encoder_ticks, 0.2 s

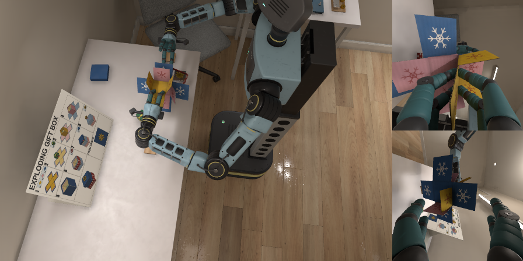R joints 30 40 -44 84 147 -64 -98, 474 -55 1009, -2 100 9, 1 -9 100, 112, tips 18 -66 131, 19 66 131, -19 66 131, -19 -66 131. L joints 30 42 -30 84 -50 78 -84, 477 121 1013, -8 -99 -15, 0 -15 99, 0, tips 19 6 128, 19 -5 128, -19 -4 130, -19 6 129. Torso joints 729. Base. Camera 270 706 2118, 2 -37 -93, -99 -12 2
2391,2499,1553,3004,3716,1315,935,112,18,-66,131,19,66,131,-19,66,131,-19,-66,131,2385,2530,1704,3007,1474,2932,1098,0,19,6,128,19,-5,128,-19,-4,130,-19,6,129,729,0,0,2048

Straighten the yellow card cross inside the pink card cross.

2391,2499,1553,3004,3716,1315,935,112,18,-66,131,19,66,131,-19,66,131,-19,-66,131,2385,2530,1704,3007,1474,2932,1098,0,19,-12,117,19,24,108,-19,31,102,-19,-27,105,729,0,0,2048
